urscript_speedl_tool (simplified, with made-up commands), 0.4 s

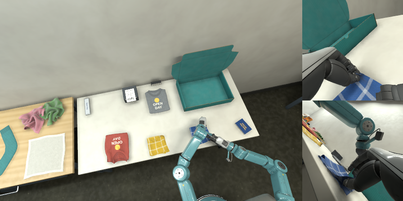R 365 1310 298, -58 65 49, -57 -75 33, 25, tips 15 27 125, 21 67 126, 4 67 126. L 337 1315 403, 23 97 7, -12 10 -99, 0, tips 15 -39 125, 22 -51 126, 4 -50 124. Base. Camera 1344, -5 90 42, 100 5 0

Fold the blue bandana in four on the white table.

right: speedl(in_tool([0.001, 0.010, 0.000, 0.00, 0.00, 0.00]), a=5)
right: rq_move(180)
right: set_thumb([0.001, 0.000, -0.002])
right: set_index([0.001, -0.001, -0.003])
right: set_middle([0.000, 0.000, 0.000])
left: speedl(in_tool([0.000, 0.000, 0.000, 0.00, 0.00, 0.00]), a=5)
left: rq_move(255)
left: set_thumb([0.000, 0.000, 0.000])
left: set_index([0.000, 0.000, 0.000])
left: set_middle([0.000, 0.000, 0.000])
set_base([0.000, 0.000, 0.000])
